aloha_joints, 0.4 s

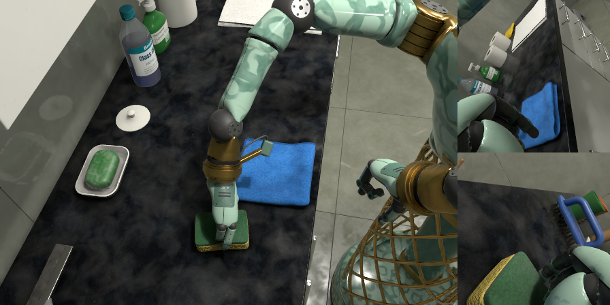R joints 113 30 36 75 -25 -25 -60, 513 -156 25, 14 -9 -99, 52 85 -1, 34, tips 13 7 105, 12 71 105, 5 37 61. L joints 161 -1 23 113 -135 41 65, 328 -8 152, 17 -3 -99, 17 98 0, 25, tips 13 -13 105, 13 -66 106, 6 -36 62. Torso joints 704. Camera 641 166 724, -26 -53 -81, -85 53 -7
[2.801, -0.024, 0.408, 1.965, -2.353, 0.714, 1.139, 0.31, 0.013, -0.013, 0.105, 0.013, -0.066, 0.106, 0.006, -0.036, 0.062, 1.965, 0.526, 0.631, 1.308, -0.445, -0.442, -1.045, 0.42, 0.013, 0.007, 0.105, 0.012, 0.071, 0.105, 0.005, 0.037, 0.061, 0.704]

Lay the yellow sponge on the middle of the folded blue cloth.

[2.803, -0.023, 0.409, 1.967, -2.352, 0.713, 1.138, 0.31, 0.013, -0.013, 0.105, 0.012, -0.067, 0.106, 0.006, -0.036, 0.062, 2.150, 0.552, 0.556, 1.439, -0.450, -0.460, -0.957, 0.16, 0.013, 0.018, 0.104, 0.014, 0.060, 0.105, 0.005, 0.037, 0.057, 0.704]
